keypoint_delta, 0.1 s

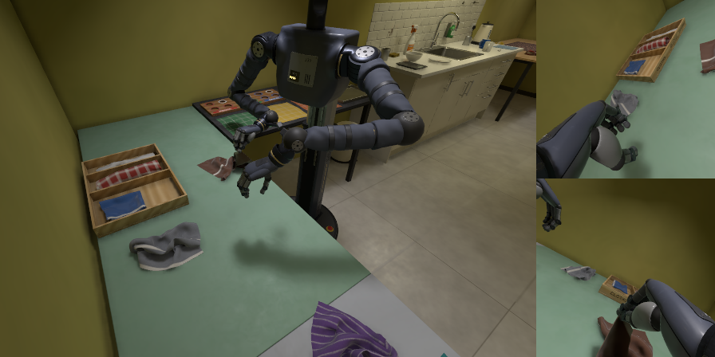R -115 618 1006, -38 78 -50, -68 -60 -42, 0, tips 14 47 124, 23 50 126, 4 48 125, -12 47 122, -28 49 109. L -34 550 649, -7 100 -4, 100 8 5, 34, tips 15 -22 124, 21 -71 125, 4 -71 125, -13 -72 122, -28 -73 109. Base. Camera 732, 1 61 79, 100 -2 0

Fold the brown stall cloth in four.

R482483489509502497509502496t504525488i496482492m501495497r500500500l500500500 L500500500496499499505500500t500500500i500500500m500500500r500500500l500500500 B500500500
